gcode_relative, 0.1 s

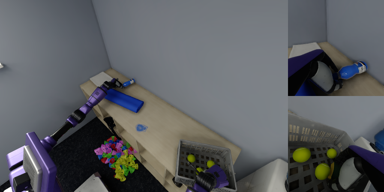R 1012 -747 845, 0 0 -100, 94 -35 0, 74, tips 26 29 218, 37 130 220, 7 130 220, -21 123 213, -48 127 191. L 1250 653 841, 58 -18 -79, -29 -96 0, 25, tips 26 -45 217, 27 -118 220, 11 -76 130, -17 -70 116, -38 -68 105. Camera 517 -648 2116, 45 52 -72, 70 -71 -8

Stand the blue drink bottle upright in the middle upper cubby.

T1 G91 G1 X0.0 Y0.0 Z0.0 A0.0 B0.0 C0.0 S59.4
T1 M100 (index) 0.0 1.4 0.3
T1 M100 (middle) -0.1 1.0 1.1
T2 G91 G1 X0.0 Y0.0 Z0.0 A0.0 B0.0 C0.0 S22.4
T2 M100 (thumb) -0.2 -3.1 0.0
T2 M100 (index) 0.4 4.0 0.0
